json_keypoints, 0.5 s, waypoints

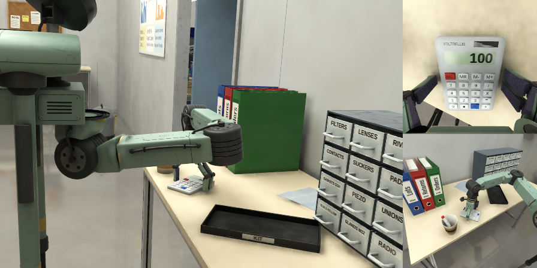R 590 222 856, 0 0 -100, 59 -80 0, 120. Camera 183 -1086 1324, 31 93 -20, 95 -30 6
{"arm": {"points": [590.2, 221.4, 976.2, 548.5, 278.0, 856.4, 631.7, 165.4, 856.1]}}

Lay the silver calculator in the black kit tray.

{"arm": {"points": [590.3, 221.4, 976.4, 560.6, 261.9, 856.5, 620.0, 181.5, 856.3]}}
